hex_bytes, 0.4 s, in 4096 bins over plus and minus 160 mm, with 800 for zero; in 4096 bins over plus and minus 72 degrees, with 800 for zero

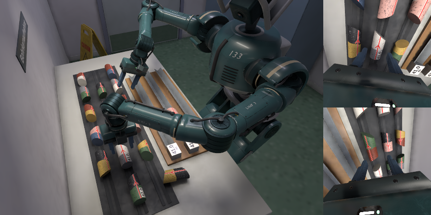R -164 622 784, -44 88 -19, -80 -48 -35, 56. L -146 652 466, -1 100 1, 92 1 38, 56. Base. Camera 732, -1 70 72, 100 1 0

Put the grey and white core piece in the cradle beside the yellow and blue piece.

8008008008008008007D280280C9417FF7F18007CF800800800
